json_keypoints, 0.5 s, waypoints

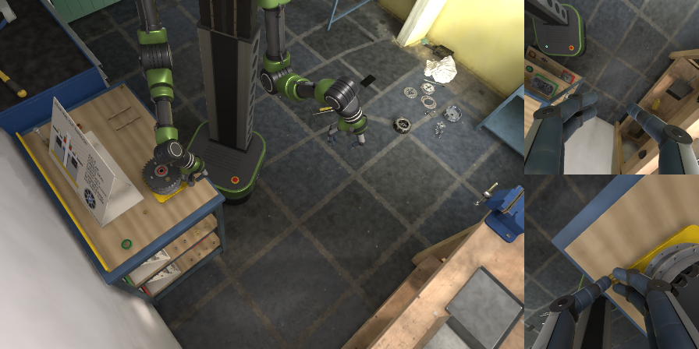R 502 99 924, 1 -1 -100, 44 -90 1, 1, tips 0 -9 144, 12 10 147, -12 8 147. L 308 584 1199, 0 0 -100, 4 100 0, 40, tips 0 29 145, 12 -28 147, -12 -28 146. Base. Camera 1005 461 2176, -44 -9 -89, -33 94 7
{"right": {"points": [501.3, 100.0, 1044.1, 497.6, 108.0, 923.9, 506.8, 89.3, 924.2], "thumb": [0.0, -9.1, 144.4], "index": [11.5, 9.9, 146.6], "middle": [-11.5, 8.0, 146.8]}, "left": {"points": [307.8, 584.5, 1318.7, 309.1, 614.2, 1198.7, 306.7, 554.3, 1198.8], "thumb": [0.0, 29.1, 145.2], "index": [11.5, -28.0, 146.6], "middle": [-11.5, -27.8, 146.4]}, "base": [0.0, 0.0, 0.000]}

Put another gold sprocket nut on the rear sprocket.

{"right": {"points": [487.2, 26.8, 1122.5, 486.4, 27.3, 1002.1, 497.9, 10.6, 1003.7], "thumb": [0.0, -2.8, 141.7], "index": [11.5, 3.7, 144.4], "middle": [-11.5, 1.0, 143.9]}, "left": {"points": [307.6, 584.7, 1318.6, 309.0, 614.6, 1198.5, 306.6, 554.4, 1198.6], "thumb": [0.0, 29.2, 145.1], "index": [11.5, -28.2, 146.6], "middle": [-11.5, -28.0, 146.4]}}
